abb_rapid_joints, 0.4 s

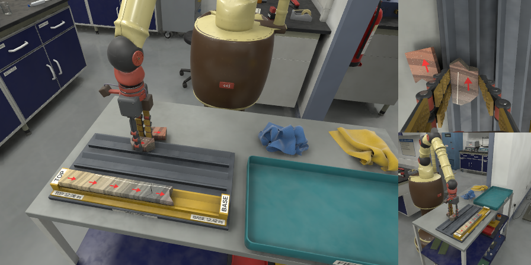R joints 23 32 36 78 0 34 -113, 591 -239 55, -1 1 -100, 100 -1 -1, 47. Torso joints 269. Base. Camera 1110 5 583, -74 -9 -67, -15 99 3
MoveAbsJ [23.3,32.4,35.5,78.2,0.4,34.0,-112.8], vmax, fine, tool0;
g_MoveTo 46.6;
Set_torso [269.4];
Set_base [0.0,0.0,0.0];

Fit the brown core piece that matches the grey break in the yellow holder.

MoveAbsJ [23.2,30.5,35.0,79.1,0.7,35.2,-113.2], vmax, fine, tool0;
g_MoveTo 37.3;
Set_base [0.1,0.0,0.0];
